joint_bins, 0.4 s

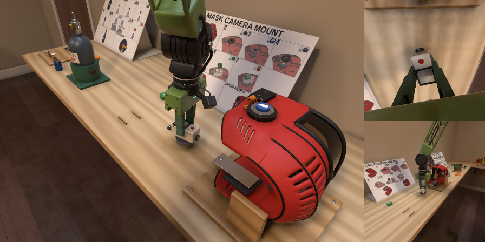R joints 2 48 104 1 28 99, 863 -21 53, 0 0 -100, -98 20 0, 35. Torso joints 655. Camera 382 -217 462, 74 32 -59, 40 -92 1

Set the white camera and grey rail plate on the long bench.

128 130 128 128 125 128 64 128
